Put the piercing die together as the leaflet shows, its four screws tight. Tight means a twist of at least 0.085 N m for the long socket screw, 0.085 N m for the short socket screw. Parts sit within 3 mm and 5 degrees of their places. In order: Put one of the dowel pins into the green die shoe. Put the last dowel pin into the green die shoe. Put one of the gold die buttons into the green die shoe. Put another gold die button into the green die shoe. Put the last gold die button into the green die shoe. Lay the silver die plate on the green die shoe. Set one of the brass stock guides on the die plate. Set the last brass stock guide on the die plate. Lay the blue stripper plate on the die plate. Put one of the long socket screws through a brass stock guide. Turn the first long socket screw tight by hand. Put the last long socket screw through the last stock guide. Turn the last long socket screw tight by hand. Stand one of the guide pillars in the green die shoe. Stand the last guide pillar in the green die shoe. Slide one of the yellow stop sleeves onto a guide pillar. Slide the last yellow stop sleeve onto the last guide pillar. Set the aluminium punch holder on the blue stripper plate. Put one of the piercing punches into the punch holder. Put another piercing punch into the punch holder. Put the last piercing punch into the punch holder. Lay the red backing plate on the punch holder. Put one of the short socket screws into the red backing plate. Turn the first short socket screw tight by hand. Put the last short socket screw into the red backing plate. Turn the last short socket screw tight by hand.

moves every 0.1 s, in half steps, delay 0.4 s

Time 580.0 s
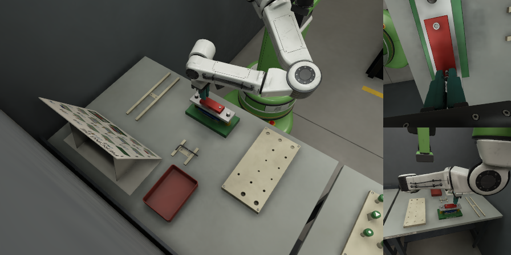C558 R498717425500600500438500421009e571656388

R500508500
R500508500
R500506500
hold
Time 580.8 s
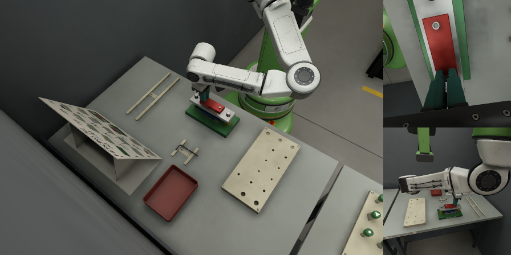C558 R498720425500600500438500421009e572658389

R500500500500606500500e475438478
R500500500500606500500
R500500500500606500500
R500500500500606500500
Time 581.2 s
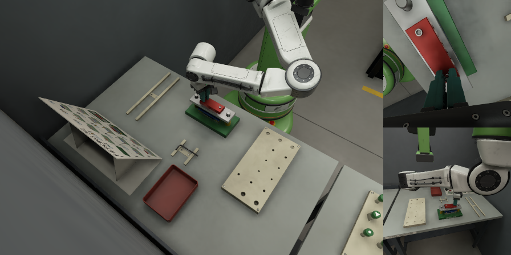C558 R498720425500600500412500453009e570653386

R500500500500606500500e488480496
R500500500500606500500e496498500
R500500500500606500500e503506501
R502500499500606500500e501502502
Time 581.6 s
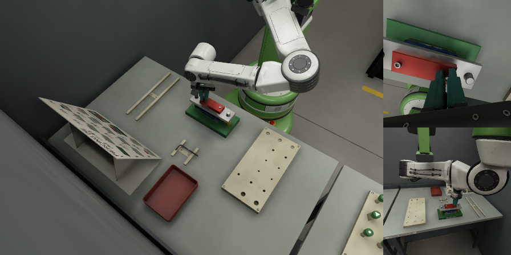C558 R497721425500600500404500529009e565641382

R502500499500598500510e500498500
R502500499500562500507e501502502
hold
hold
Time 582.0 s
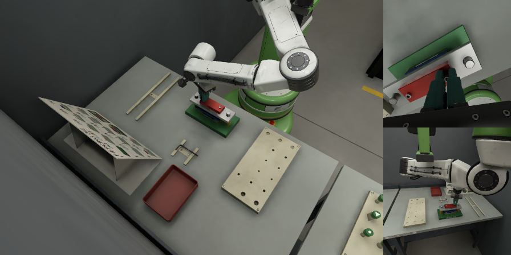C558 R497721425500600500462500593009e564638382

hold
R500500500500500500500
R500500500500492500500
R500500500500454500500
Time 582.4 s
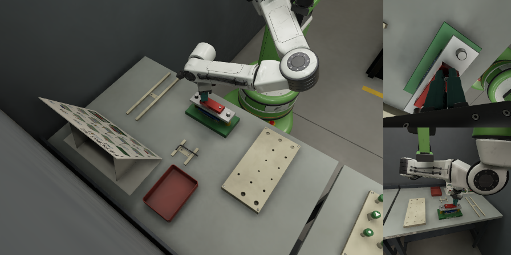C558 R498721425500600500489500599016e564638382

R500498500500412500500
R498498501500392500500
R500498500498390501500
R500500500498390501500
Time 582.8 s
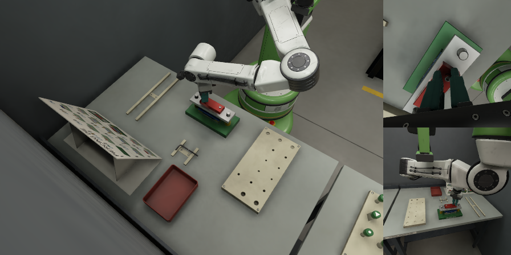C558 R498721425500600500483500598016e564639382

R501500502500388500500
R498498501500388500500
R500498500500388500500
R500500500500390500500
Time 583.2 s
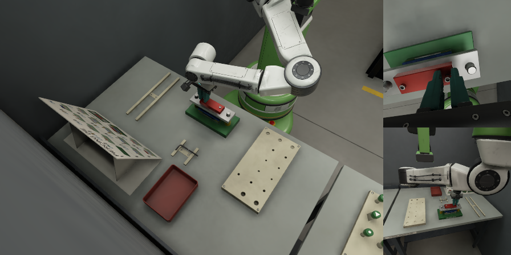C558 R498721425500600500413500549016e570651386

R500500500499390498500
R501498502499388498500
R501498502500388500500e505542525
R500500500500390500500e502516511
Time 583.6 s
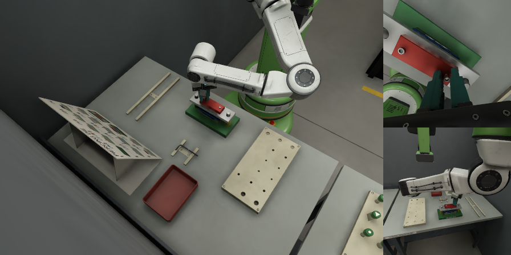C558 R498720425499600500402499479016e573661390

R500500500500390500500e499504503
R500498500500388500500e499504503
R500498500500388500500e499500498
R500498500500388500500e499496498
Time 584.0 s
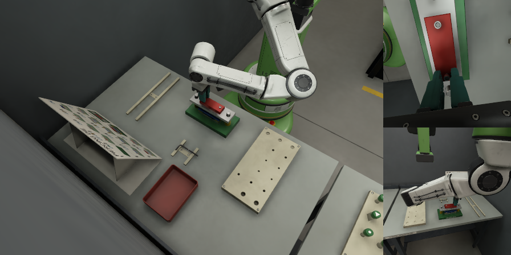C558 R498720425500600500450500414016e575672397

R500500500500388500500e499502503
R500500500500388500500e500506504
R500500500500390500500e499500498
R501498502500390500500e498490492
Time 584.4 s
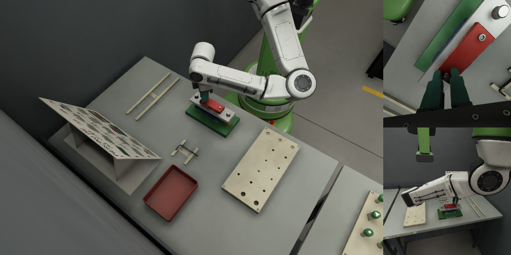C558 R498720425500600500529500404016e575673397

R501498502500388500500e499490494
R500498500500388500500e500500500
R498498501501388502500e503506505
R500498500501388502500e502508508
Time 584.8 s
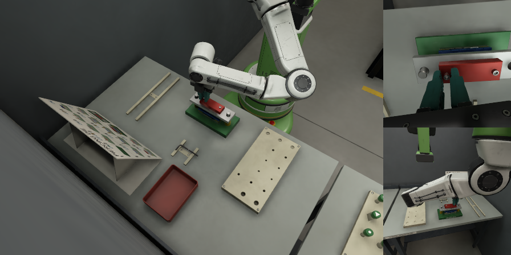C558 R498720425500600500594500466016e574672397

R500498500500396500484e501512509
R500500500500432500500
R500500500500472500500
hold
